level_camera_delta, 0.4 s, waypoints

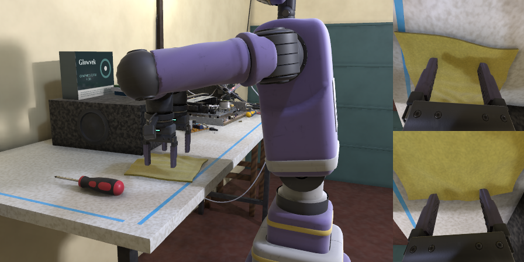R -57 259 937, 0 100 0, -97 0 25, 56. L -87 260 809, 0 100 0, -97 0 25, 56. Camera 298, 0 22 98, 100 0 0

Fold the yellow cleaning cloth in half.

R500522500 L499521502500500500500
